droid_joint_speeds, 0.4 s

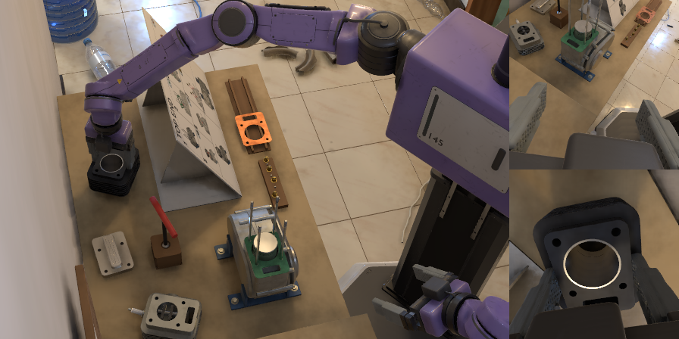R joints 79 69 55 46 104 66 102, 421 -681 88, 0 0 -100, 47 -88 0, 74. L joints 103 64 70 124 -29 -51 -50, 395 62 355, -10 -80 -59, -99 13 0, 94. Torso joints 836. Base. Camera 1100 268 1592, -47 -37 -80, -66 75 5

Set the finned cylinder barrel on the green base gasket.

[0.24, 0.14, -0.06, 0.21, -0.22, 0.09, 0.10, 0.32, 0.00, 0.02, 0.00, 0.01, 0.00, -0.01, -0.01, 0.00, 0.000, 0.000, 0.000, 0.000]
